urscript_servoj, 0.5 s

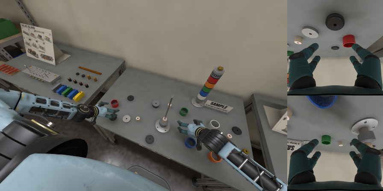R joints 30 47 -67 115 19 -52 -47, 467 -93 114, 56 31 -76, -48 88 0, 80, tips 18 -48 131, 19 48 131, -19 48 131, -19 -48 131. L joints 2 96 -60 120 -28 -21 20, 380 384 96, 66 -12 -74, 17 98 0, 80, tips 18 49 131, 19 -48 131, -19 -48 131, -19 48 131. Torso joints 756. Base. Camera 122 32 710, 57 26 -78, 41 -91 0
servoj([0.5204, 0.8218, -1.1629, 2.0153, 0.3313, -0.9106, -0.8128]) # right
rq_move(73) # right
set_thumb([0.018, -0.048, 0.131]) # right
set_index([0.019, 0.048, 0.131]) # right
set_middle([-0.019, 0.048, 0.131]) # right
set_ring([-0.019, -0.048, 0.131]) # right
servoj([0.0356, 1.6674, -1.0425, 2.0912, -0.4826, -0.3667, 0.3536]) # left
rq_move(72) # left
set_thumb([0.018, 0.049, 0.131]) # left
set_index([0.019, -0.048, 0.131]) # left
set_middle([-0.019, -0.048, 0.131]) # left
set_ring([-0.019, 0.048, 0.131]) # left
set_torso([0.756])
set_base([0.000, 0.000, 0.0000])

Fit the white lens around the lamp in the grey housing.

servoj([0.5253, 0.8808, -1.0772, 1.8440, 0.3645, -0.8066, -0.7539]) # right
set_thumb([0.018, -0.049, 0.131]) # right
rq_move(70) # left
set_base([0.000, 0.000, -0.0001])
